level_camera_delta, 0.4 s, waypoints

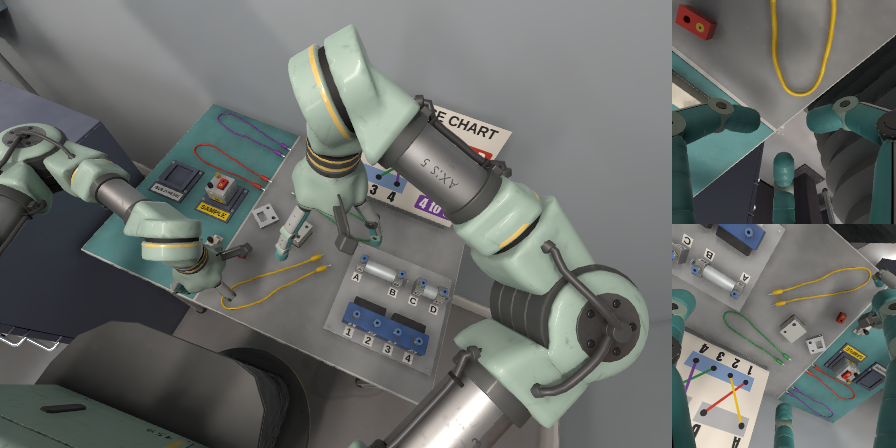R 20 411 221, 0 100 0, -95 0 32, 142, tips 0 -82 147, 71 41 147, -71 41 147. L -210 675 196, 0 100 0, 80 0 -60, 40, tips 0 28 133, 25 -14 132, -24 -14 132. Base. Camera 765, 8 88 47, 100 -9 0

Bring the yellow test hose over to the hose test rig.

R500500500500500500500 L500566500500501500487t500495499i495504500m505503500
